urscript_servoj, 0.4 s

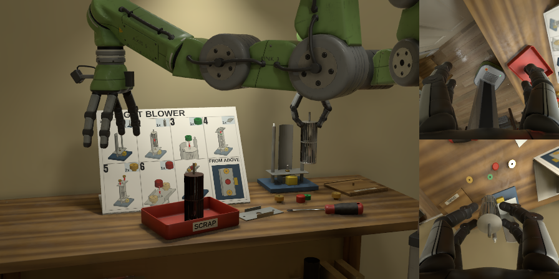R joints 28 -6 77 41 121 146 56, 479 -410 1073, 0 -1 -100, 80 61 0, 36, tips 19 -26 147, 18 26 147, -18 31 148, -18 -30 148. L joints 11 -8 88 35 116 152 -138, 516 280 1113, 0 0 -100, 45 -89 0, 126, tips 18 74 147, 18 -74 147, -18 -74 147, -18 74 147. Torso joints 847. Base. Camera -372 916 1298, 68 -71 -18, -72 -69 0
servoj([0.4894, -0.1088, 1.3404, 0.7240, 2.1157, 2.5445, 0.9803]) # right
rq_move(182) # right
set_thumb([0.019, -0.026, 0.147]) # right
set_index([0.018, 0.026, 0.147]) # right
set_middle([-0.018, 0.031, 0.148]) # right
set_ring([-0.018, -0.030, 0.148]) # right
servoj([0.1890, -0.1364, 1.5278, 0.6057, 2.0306, 2.6588, -2.4092]) # left
rq_move(0) # left
set_thumb([0.018, 0.074, 0.147]) # left
set_index([0.018, -0.074, 0.147]) # left
set_middle([-0.018, -0.074, 0.147]) # left
set_ring([-0.018, 0.074, 0.147]) # left
set_torso([0.847])
set_base([0.000, 0.000, 0.0000])

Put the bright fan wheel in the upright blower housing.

servoj([0.4223, 0.1157, 1.1982, 0.6402, 2.1279, 2.5410, 1.0646]) # right
rq_move(181) # right
set_middle([-0.018, 0.015, 0.144]) # right
set_ring([-0.018, -0.015, 0.143]) # right
servoj([0.1898, -0.1396, 1.5287, 0.6087, 2.0319, 2.6582, -2.4094]) # left
set_base([0.000, 0.000, 0.0001])
